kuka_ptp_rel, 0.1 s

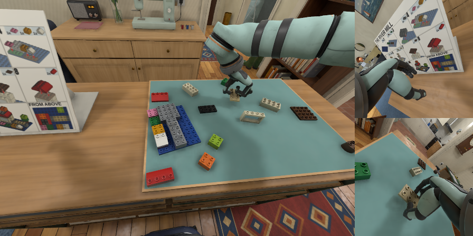R joints 128 59 -110 84 -130 137 -77, 579 -285 44, 0 1 -100, -39 -92 -1, 16, tips 14 20 90, 15 60 91, 5 37 56. L joints 153 104 -103 136 130 -125 139, 437 321 151, 0 0 -100, -77 -64 0, 44, tips 12 -11 104, 18 -67 105, 3 -67 105. Torso joints 106. Base. Head -9 32. Camera 251 -13 347, 63 -13 -77, -14 -99 5

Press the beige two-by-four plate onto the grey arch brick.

R: PTP_REL {A1 1.26, A2 -0.07, A3 0.08, A4 0.83, A5 0.40, A6 0.73, A7 -0.20}
R: GRIP(0.8)
L: GRIP(44.2)
